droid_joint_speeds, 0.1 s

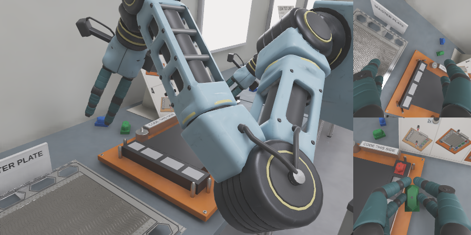R joints 31 26 -56 130 19 -89 129, 426 2 130, 56 33 -76, 51 -86 0, 2, tips 19 -8 129, 19 10 129, -19 17 131, -19 -18 131. L joints -45 44 84 140 -97 98 -40, 300 469 266, 55 6 -83, 63 -69 36, 112, tips 19 66 131, 19 -66 131, -19 -66 131, -19 66 131. Torso joints 740. Base. Camera -183 688 449, 71 -57 -41, -61 -79 4

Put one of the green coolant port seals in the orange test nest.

[-0.09, -0.54, -0.65, -0.09, -0.85, -0.62, 0.77, 1.00, 0.000, 0.000, 0.000, 0.000, 0.000, 0.000, 0.000, 0.000, 0.000, 0.000, 0.000, 0.000, 0.00, 0.00, 0.00, 0.01, 0.00, 0.00, 0.00, 0.00, 0.000, 0.000, 0.000, 0.000, 0.000, 0.000, 0.000, 0.000, 0.000, 0.000, 0.000, 0.000, 0.001, 0.000, 0.000, 0.00]
